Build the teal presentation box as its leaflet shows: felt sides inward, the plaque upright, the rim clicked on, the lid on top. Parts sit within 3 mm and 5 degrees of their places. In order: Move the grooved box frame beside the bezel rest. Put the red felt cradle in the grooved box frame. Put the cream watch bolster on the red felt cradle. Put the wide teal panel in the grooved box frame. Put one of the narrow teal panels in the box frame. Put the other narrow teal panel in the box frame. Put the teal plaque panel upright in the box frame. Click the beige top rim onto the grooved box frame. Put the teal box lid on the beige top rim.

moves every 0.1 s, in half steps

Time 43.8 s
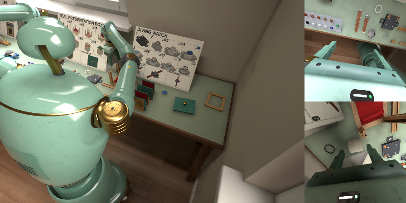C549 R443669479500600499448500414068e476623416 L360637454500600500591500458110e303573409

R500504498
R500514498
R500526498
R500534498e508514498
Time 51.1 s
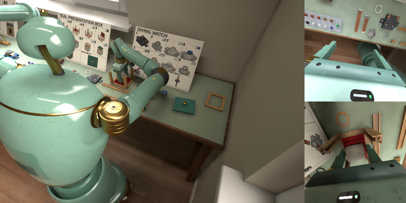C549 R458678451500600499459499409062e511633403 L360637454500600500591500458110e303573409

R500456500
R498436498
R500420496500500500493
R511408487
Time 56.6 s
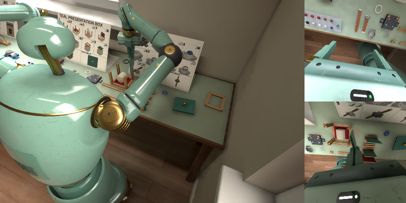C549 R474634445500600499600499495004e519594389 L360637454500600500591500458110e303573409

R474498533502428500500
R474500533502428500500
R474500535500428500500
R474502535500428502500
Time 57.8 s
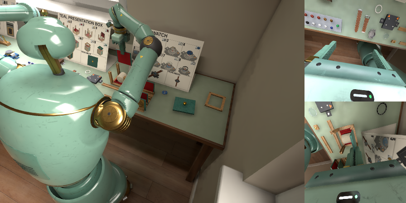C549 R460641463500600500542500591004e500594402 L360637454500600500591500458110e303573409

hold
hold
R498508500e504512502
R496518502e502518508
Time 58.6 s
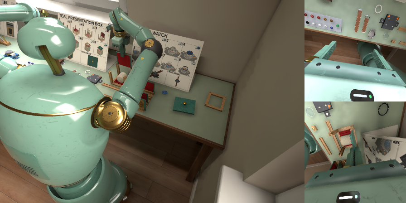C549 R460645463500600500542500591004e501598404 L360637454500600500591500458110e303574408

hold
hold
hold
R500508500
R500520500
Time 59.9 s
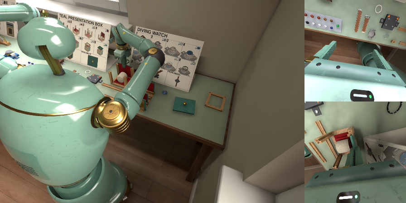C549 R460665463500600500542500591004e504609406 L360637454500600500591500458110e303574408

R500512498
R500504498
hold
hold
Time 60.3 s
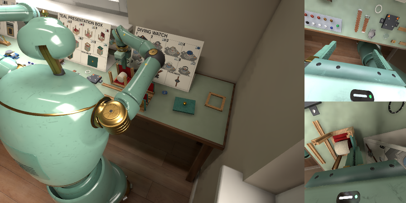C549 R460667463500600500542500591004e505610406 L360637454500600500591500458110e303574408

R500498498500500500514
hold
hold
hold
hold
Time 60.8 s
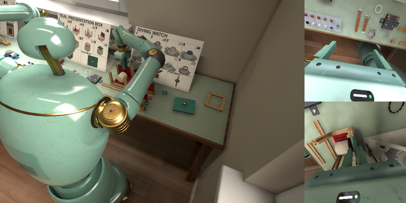C549 R460667463500600500542500591018e505610406 L360637454500600500591500458110e303574408

hold
R500482500
R500462496
R507438480
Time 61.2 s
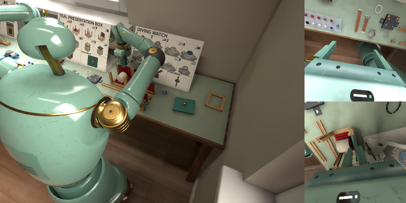C549 R460661463500600500542500591018e504608405 L360637454500600500591500458110e303574408

R520426459500500500504
R536434430
R549454403500500500503
R556470389
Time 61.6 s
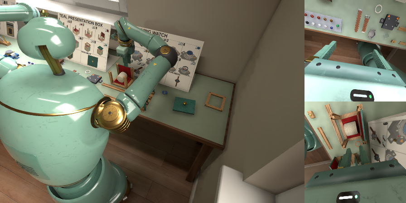C549 R468649447500600501542499591025e516600395 L360637454500600500591500458110e303574409

R556482387e578502420
R556490385498498500500e573506414
R558496383
R556504387
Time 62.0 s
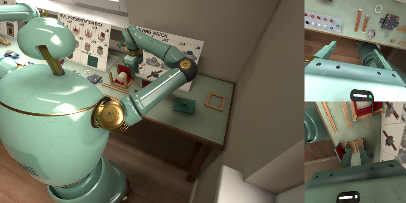C549 R481647423499600502541498591025e533600375 L360637454500600500591500458110e303574409

R554516393496500500504
R538536424
R520550457
R509550480498500498497
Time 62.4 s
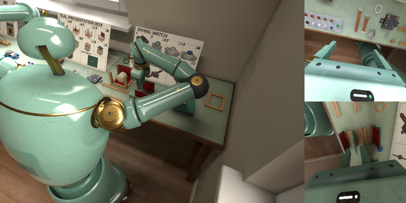C549 R488656409500600501541500591029e541606360 L360637454500600500591500458110e303574408

R502536494
R500518498
hold
hold
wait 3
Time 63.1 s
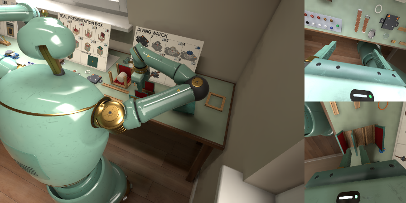C549 R488659409500600500541500591026e542608359 L360637454500600500591500458110e303574409

R496506500
R494516500
R494526500
R498532500
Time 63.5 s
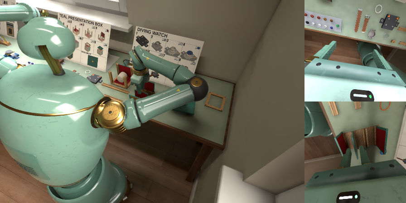C549 R487664409500600500541500591026e542610361 L360637454500600500591500458110e303574409

R500528500500500502500
R500520498
R498510498
hold
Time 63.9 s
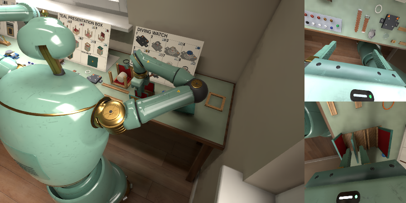C549 R487667409500600500541500591026e542613361 L360637454500600500591500458110e303574408

R500500500
R500500500500500500474
hold
R500498498
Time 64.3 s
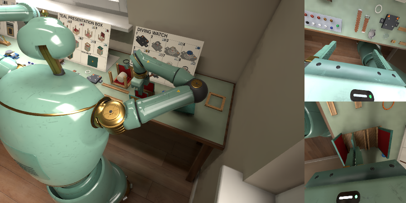C549 R487668409500600500541500591004e542613361 L360637454500600500591500458110e303574409

hold
hold
hold
R500478500
R500456500
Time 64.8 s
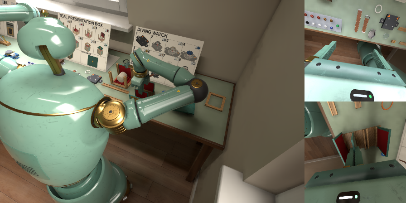C549 R487664409499600500541500591004e542612361 L360637454500600500591500458110e303574409

R500432498
R500416498
R498406502
R489404509500494500500
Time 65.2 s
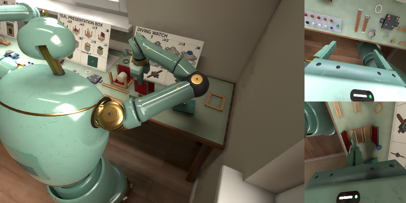C549 R487649409499600501541500591004e540604360 L360637454500600500591500458110e303574409

R468424532500470498500
R449448555500444498500
R436466571500430500500
R432478576500428500500
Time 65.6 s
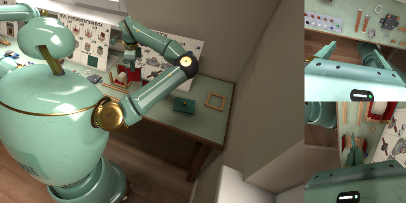C549 R476636421500600500501500600004e532594372 L360637454500600500591500458110e303574409

R432486576500430500500
R432490574502430502500
R434494577502428502500
R434498577502428500500
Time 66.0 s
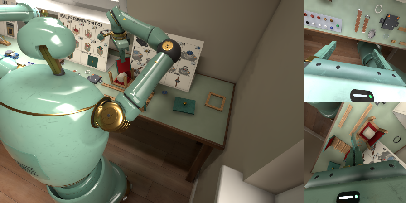C549 R463634435500600499456501590004e517589388 L360637454500600500591500458110e303574408

R432502576502430500500
R434506575504432500500
R440510569502436500500
R447512559502444502500
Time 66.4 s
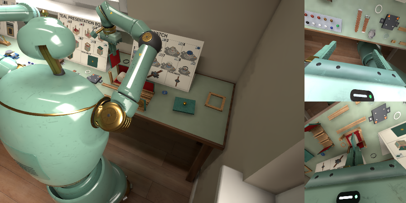C549 R448635452500600499415501553004e499588399 L360637454500600500591500458110e303574408

R459520546502464502500
R472526535502482500500
R487524517502494500500
R496518506502498500500
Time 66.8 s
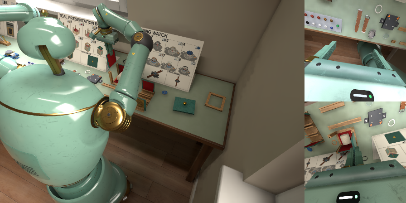C549 R443640458500600500409500542004e491591405 L359637454500600500591500458110e303574408

R500510500
hold
hold
hold
R502508496
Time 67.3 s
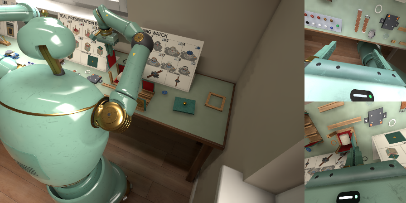C549 R443641458500600500409500542004e491592405 L360637454500600500591500458110e303574408

R504516494
R502518496
R500514498
R500512498
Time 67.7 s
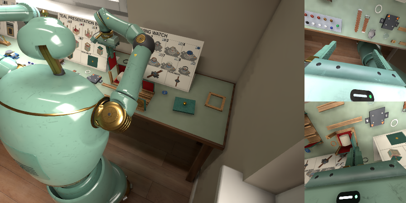C549 R443644457500600500409500542004e493593405 L360637454500600500591500458110e303574409

R500508498
R500504498
hold
hold
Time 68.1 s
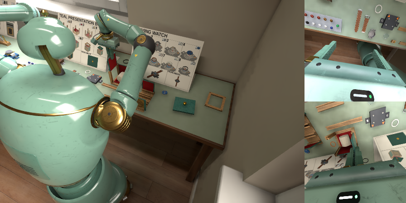C549 R443646457500600500409500542004e494594405 L360637454500600500591500458110e303574409

R500510500
R500522500
R500534498
R502542498
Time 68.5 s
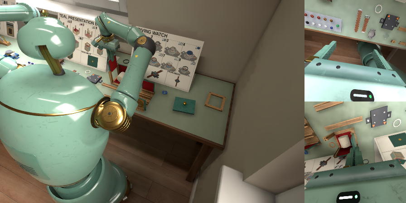C549 R443650457500600500409500542004e494597406 L360637454500600500591500458110e303574409

R500546498
R500546498
R498546498
R500544498
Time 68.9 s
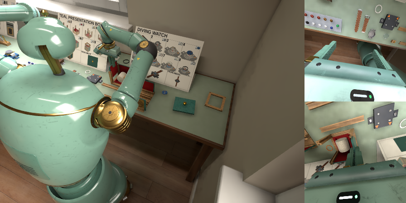C549 R443660457500600500409500542004e496602408 L360637454500600500591500458110e303574408

R500538498
R500526500
R500512500
hold
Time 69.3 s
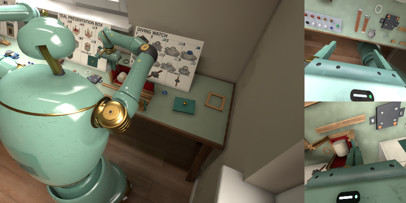C549 R443667457500600500409500542004e496606409 L360637454500600500591500458110e303574408

hold
hold
R500498498500500500514
hold
hold
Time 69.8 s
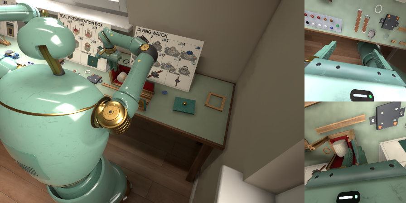C549 R443667457500600500409500542018e497606408 L360637454500600500591500458110e303574409

hold
hold
hold
R500484500
R502466498500502500500
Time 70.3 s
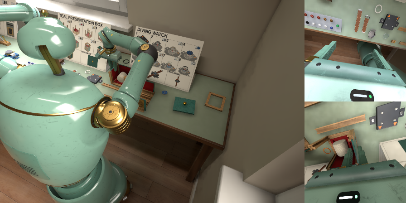C549 R443666457500600500409500542018e496605408 L360637454500600500591500458110e303574409

R513448491500512500500
R529442482500526500503
R552456471500544500500
R568476462500558500500
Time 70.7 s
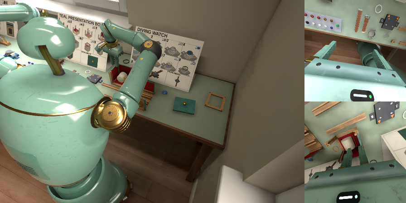C549 R449655454500600500419500558021e502599404 L359637454500600500591500458110e303574409

R576486456500566500500
R576490456500568500504e569504454
R574494456498566500500e565512453
R576498456498566500500
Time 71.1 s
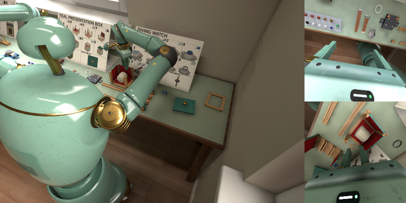C549 R466653445499600501456499590025e517600394 L360637454500600500591500458110e303574409

R576502458498568500500
R576502458498568498500
R576504456498566498500
R574508456500564500504
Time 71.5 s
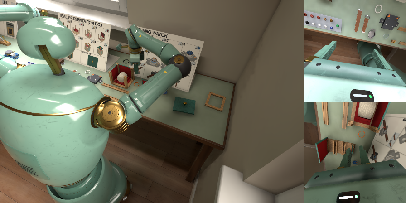C549 R482653437500600500505500600025e530602381 L360637454500600500591500458110e303574409

R570514460500562500500
R562520465500552500497
R541522478498530498500
R521520487
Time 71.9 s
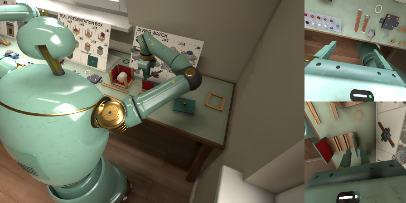C549 R495658430500600501540500591026e537607370 L360637454500600500591500458110e303574409

R506512494
R500504498500500500500
hold
hold
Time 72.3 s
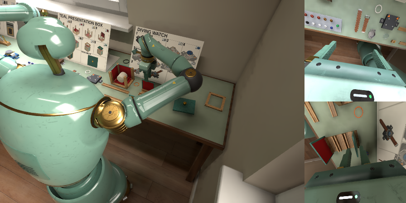C549 R496659429500600500541500591026e538607370 L360637454500600500591500458110e303573409

R502508500
R502516500
R502526498
R500532498
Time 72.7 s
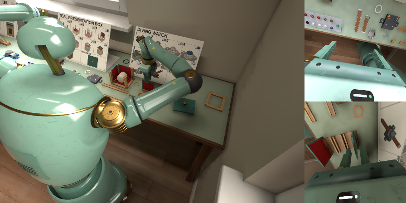C549 R497664429500600500541500591026e538609370 L360637454500600500591500458110e303573409

R500528498
R500520500
R500510500
hold
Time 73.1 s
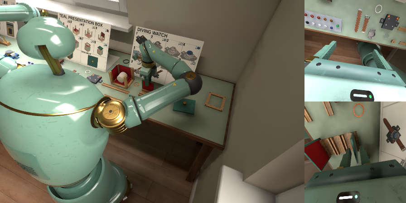C549 R497668429500600500541500591026e539612370 L360637454500600500591500458110e303573409

hold
R500498498500500500474
hold
hold
hold
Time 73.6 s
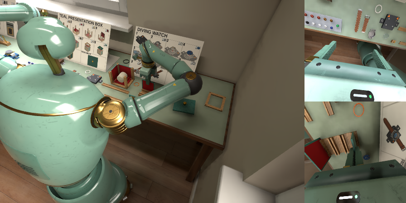C549 R497668429500600500541500591004e539612370 L360637454500600500591500458110e303573409

hold
hold
R498478500
R500452500
R500430500
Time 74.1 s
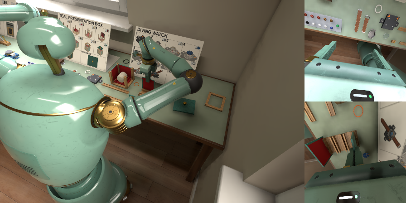C549 R497661429500600500541500591004e538609370 L360637454500600500591500458110e303573409

R498414500
R496404500500506500500
R494404502500516500500
R481430511500538500500
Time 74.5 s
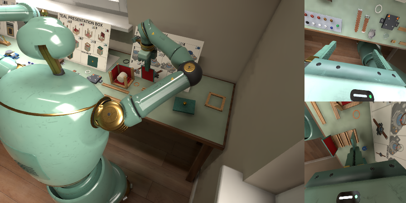C549 R496643430500600500546500589004e535599369 L360637454500600500591500458110e303573409

R467456520500560500500
R459474526500572500500
R454482528500574500500
R454488528500572500500
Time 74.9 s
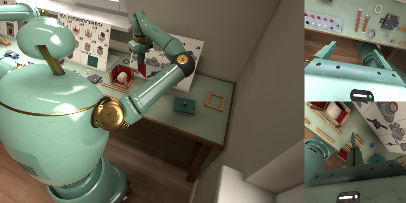C549 R487636436500600500586500551004e530596377 L360637454500600500591500458110e303573409

R452492527500572500500
R452496527500572500500
R452498527502572500500
R452500527502574498500
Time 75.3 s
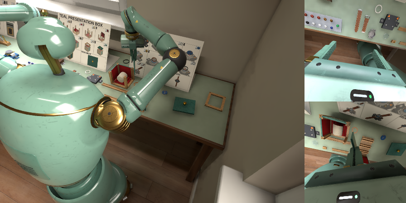C549 R477635442500600500600500498004e523596386 L360637454500600500591500458110e303573409

R452506527500572500500
R459514526500560500500
R467522520502544500500
R481522511502524500500
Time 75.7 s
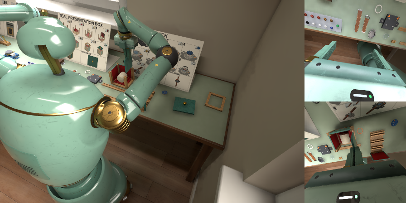C549 R469639447501600500592499460004e516599394 L360637454500600500591500458110e303573409

R494518502
R498508498500502500500
R500502498
hold
hold
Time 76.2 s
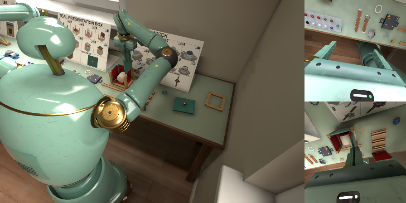C549 R469641447501600500591499458004e516601395 L360637454500600500591500458110e303573409

R500508500
R500516500498500502500
R500518500
R500514500
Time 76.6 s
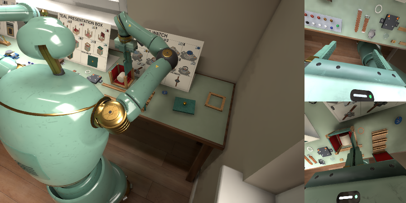C549 R469644447500600499591500458004e517603395 L360637454500600500591500458110e303573409

R500510500
R500508500
hold
R500502498
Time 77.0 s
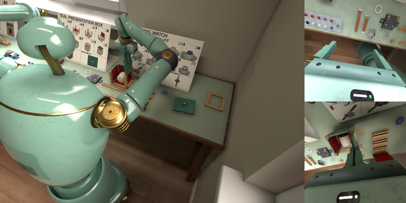C549 R469646448500600499591500458004e517604396 L360637454500600500591500458110e303573409

hold
hold
R500508498
R500520498
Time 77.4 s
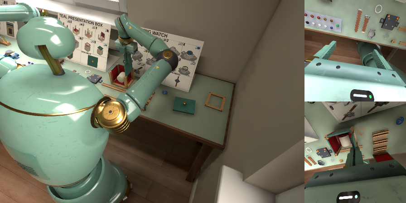C549 R469646448500600499591500458004e517605395 L360637454500600500591500458110e303573409

R498534498
R498542498
R500546498
R500546498
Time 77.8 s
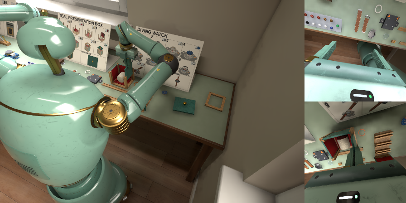C549 R469655447500600499591500458004e519610396 L360637454500600500591500458110e303573409

R500546500e506538502
R500544500
R500536500
R500526498
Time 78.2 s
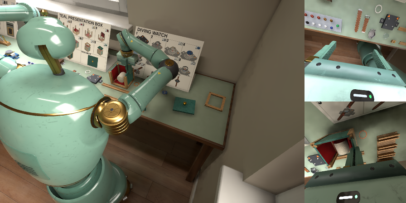C549 R469665447500600499591500458004e520617397 L360637454500600500591500458110e303573409

R500514498
hold
hold
R498500500500500500514
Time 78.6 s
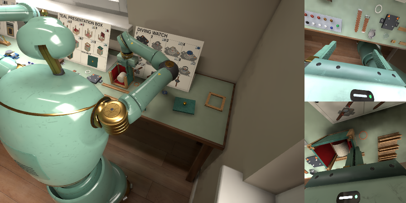C549 R469667447500600499591500458004e520618396 L360637454500600500591500458110e303573409

hold
hold
R500498498
hold
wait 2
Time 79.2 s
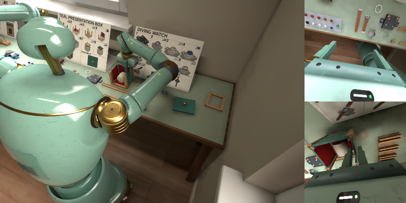C549 R469667447500600499591500458018e520619397 L360637454500600500591500458110e303573409

R500482500
R502466496500502500500
R505450484500512500500
R508444468500526500503
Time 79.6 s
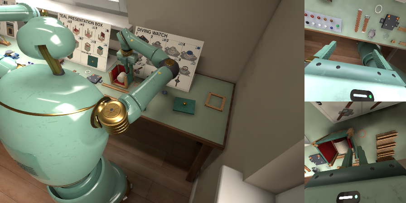C549 R469660446500600499589500455018e520615396 L360637454500600500591500458110e303573409

R513456451500544500500
R517474439500558500503
R520488431498566500500
R520492429498566500503
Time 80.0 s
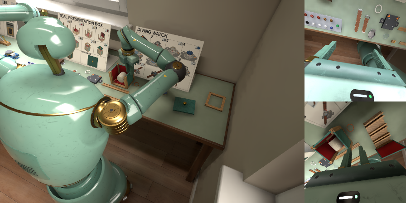C549 R473654434499600500565500424022e527614388 L360637454500600500591500458110e303573409

R520494429498566498500
R520498427498566498500
R520500429498566500500
R522502429500566500500
